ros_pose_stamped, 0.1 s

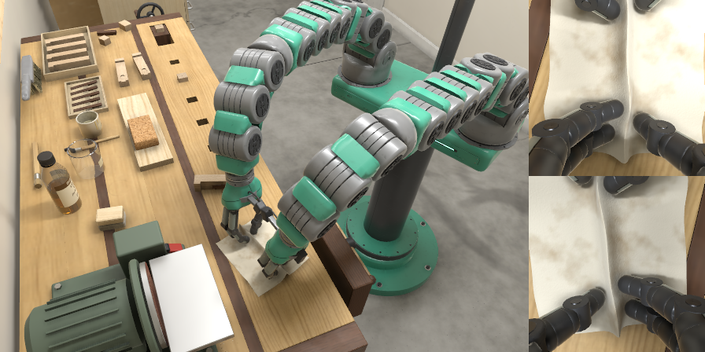R 821 -1 889, 10 20 -97, 98 -16 7, 13, tips 0 -19 145, 12 9 146, -12 14 146. L 837 105 889, 3 -26 -97, -98 16 -7, 11, tips 0 22 145, 12 -2 146, -12 -9 146. Camera 1205 427 1670, -50 -48 -72, -70 71 0
right_pose: {position: {x: 0.8210, y: -0.0011, z: 0.8886}, orientation: {x: -0.754, y: -0.647, z: -0.104, w: 0.042}}
right_gripper: {position: 0.0130}
right_thumb: {thumb_x: 0.0000, thumb_y: -0.0187, thumb_z: 0.1452}
right_index: {index_x: 0.0115, index_y: 0.0091, index_z: 0.1464}
right_middle: {middle_x: -0.0115, middle_y: 0.0138, middle_z: 0.1461}
left_pose: {position: {x: 0.8374, y: 0.1046, z: 0.8890}, orientation: {x: 0.640, y: -0.757, z: 0.109, w: 0.072}}
left_gripper: {position: 0.0109}
left_thumb: {thumb_x: 0.0000, thumb_y: 0.0225, thumb_z: 0.1454}
left_index: {index_x: 0.0115, index_y: -0.0024, index_z: 0.1462}
left_middle: {middle_x: -0.0115, middle_y: -0.0085, middle_z: 0.1458}

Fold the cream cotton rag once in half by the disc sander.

right_pose: {position: {x: 0.8204, y: -0.0010, z: 0.8835}, orientation: {x: -0.755, y: -0.647, z: -0.101, w: 0.040}}
right_gripper: {position: 0.0079}
right_thumb: {thumb_x: 0.0000, thumb_y: -0.0155, thumb_z: 0.1452}
right_index: {index_x: 0.0115, index_y: 0.0046, index_z: 0.1464}
right_middle: {middle_x: -0.0115, middle_y: 0.0147, middle_z: 0.1463}
left_pose: {position: {x: 0.8379, y: 0.1043, z: 0.8834}, orientation: {x: 0.640, y: -0.757, z: 0.108, w: 0.069}}
left_gripper: {position: 0.0067}
left_thumb: {thumb_x: 0.0000, thumb_y: 0.0219, thumb_z: 0.1459}
left_index: {index_x: 0.0115, index_y: -0.0002, index_z: 0.1462}
left_middle: {middle_x: -0.0115, middle_y: -0.0055, middle_z: 0.1465}
